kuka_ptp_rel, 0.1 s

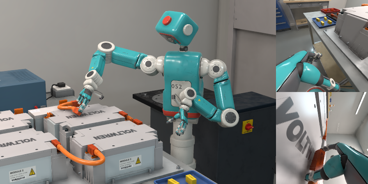R joints 27 107 -45 111 36 -14 28, 348 -380 1006, 42 -43 -80, 87 45 21, 59, tips 10 -5 82, 14 61 84, 4 66 83, -6 26 44, -14 26 39. L joints 18 22 -66 144 -16 -104 128, 243 -8 925, 34 -66 -67, -70 -66 29, 63, tips 10 8 81, 14 -69 82, 3 -70 83, -8 -70 80, -19 -69 68. Torso joints 385. Camera 2035 300 1588, -93 -24 -27, -25 97 0

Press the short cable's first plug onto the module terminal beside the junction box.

R: PTP_REL {A1 -0.05, A2 -0.02, A3 0.06, A4 0.01, A5 0.01, A6 -0.04, A7 -0.01}
R: GRIP(59.2)
R: SET_index({index_x 0.4, index_y 1.0, index_z -1.1})
